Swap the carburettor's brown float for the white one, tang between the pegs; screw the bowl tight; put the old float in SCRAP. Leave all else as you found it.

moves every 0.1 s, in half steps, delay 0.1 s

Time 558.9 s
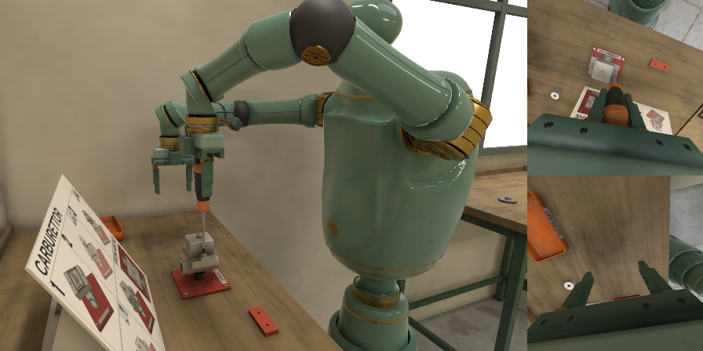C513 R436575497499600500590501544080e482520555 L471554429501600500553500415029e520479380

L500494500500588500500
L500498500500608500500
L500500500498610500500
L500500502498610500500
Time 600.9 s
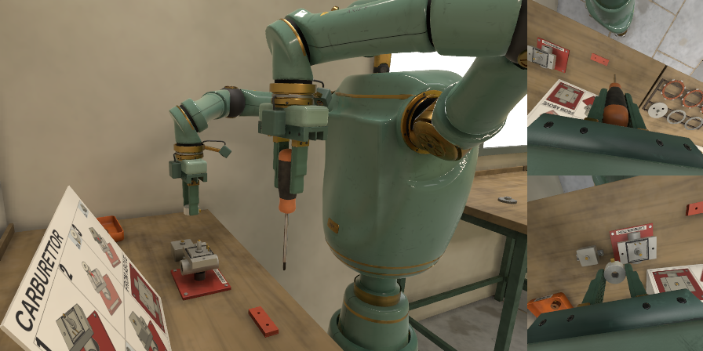C513 R458573450500600501548501412034e476509520 L512538383501600499559499419029e569481340

R502498500
R506500492
R511504484
R517514473500502500500
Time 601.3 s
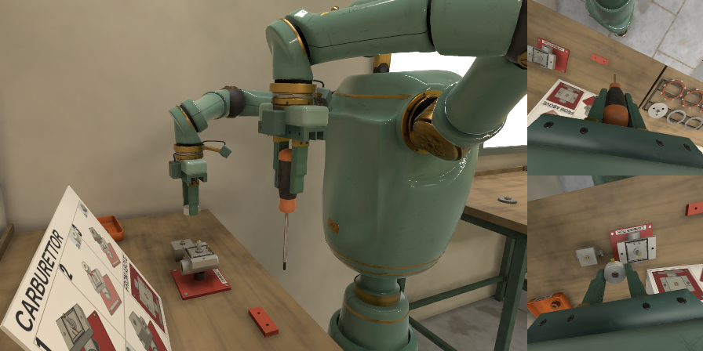C513 R459573449500600501548501412034e476509519 L512538383501600499559499419029e569481340

R521520463500504500500
R523524459
R523524461498502502500
R517520473
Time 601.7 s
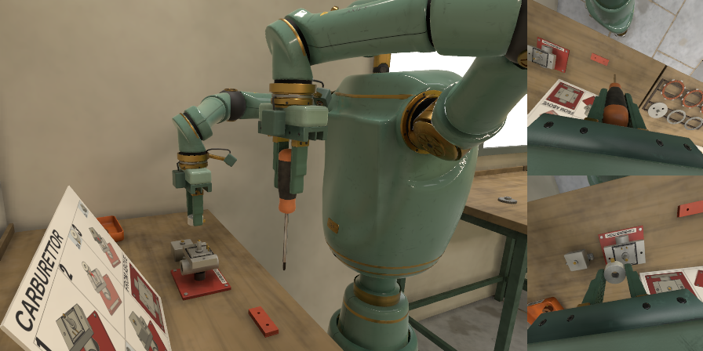C513 R463577442501600502546501411034e477512512 L512538383501600499559499419029e569481340

R509514484
R506508492500502500500
hold
hold
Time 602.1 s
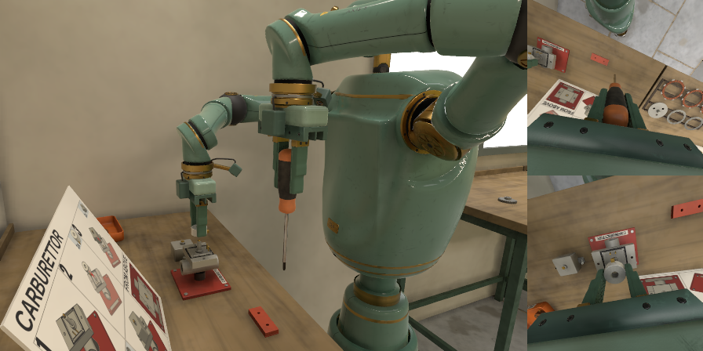C513 R465581437500600501545501411034e478514508 L512538383501600499559499419029e569481340

R500498502
hold
hold
hold
R500502500
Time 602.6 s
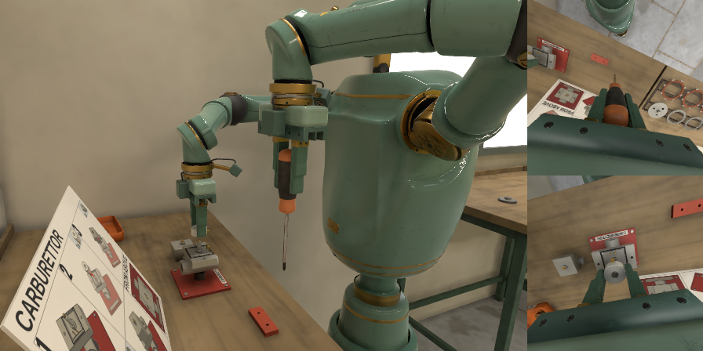C513 R465581437500600501545501411034e478514508 L512538383501600499559499419029e569481340

R498506502500498500500
R498508502
R500508502500498500500
R502510502
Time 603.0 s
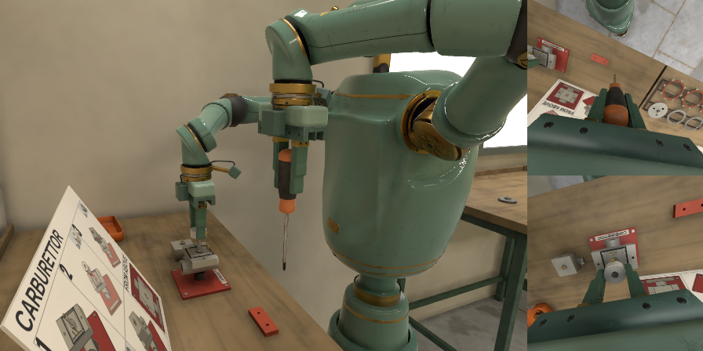C513 R465582437500600501546501411034e478515508 L512538383501600499559499419029e569481340

R502510500
R500510500
R500510500
R502510502
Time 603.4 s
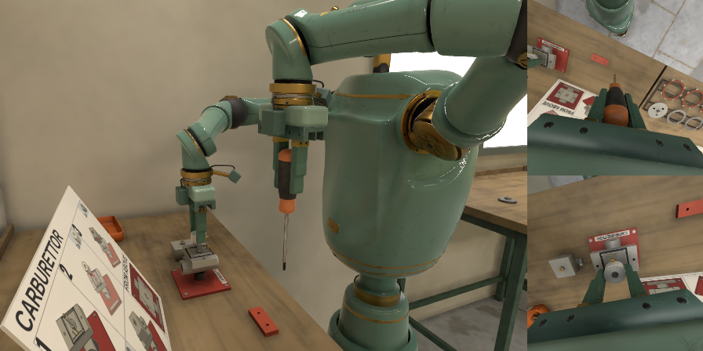C513 R465585438500600501546501411034e478516507 L512538383501600499559499419029e569481340

R502510502
R502510500
R500512500
R500510500
